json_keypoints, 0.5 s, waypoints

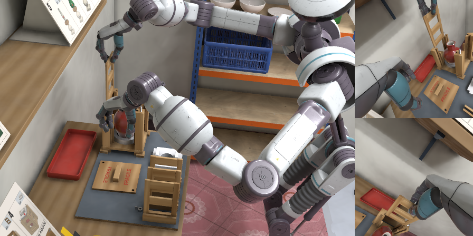R 867 7 413, 5 -1 -100, 100 -6 5, 3, tips 22 45 153, 30 68 155, 6 68 155. L 786 324 304, 0 0 -100, -87 50 0, 63, tips 22 -16 153, 30 -99 154, 6 -100 155. Base. Camera 603 1638 1259, -1 -83 -56, -100 -4 7
{"right": {"points": [860.9, 7.5, 533.2, 855.3, 7.2, 412.7, 878.2, 5.9, 413.9], "thumb": [21.5, 44.9, 153.1], "index": [29.5, 68.1, 155.0], "middle": [6.2, 68.4, 155.0]}, "left": {"points": [786.2, 324.2, 424.3, 750.1, 344.5, 304.4, 821.9, 303.3, 304.3], "thumb": [21.6, -16.4, 153.0], "index": [29.8, -99.1, 154.2], "middle": [5.6, -99.9, 154.7]}, "base": [0.0, 0.0, 0.000]}

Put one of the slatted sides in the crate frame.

{"right": {"points": [860.0, 8.9, 397.7, 855.9, 8.6, 277.4, 875.8, 7.4, 278.3], "thumb": [22.7, 59.2, 148.6], "index": [29.6, 58.2, 151.0], "middle": [6.1, 63.6, 152.7]}, "left": {"points": [786.1, 324.3, 424.4, 750.1, 344.5, 304.4, 821.7, 303.4, 304.4], "index": [29.5, -99.3, 154.1], "middle": [5.9, -99.8, 154.9]}}
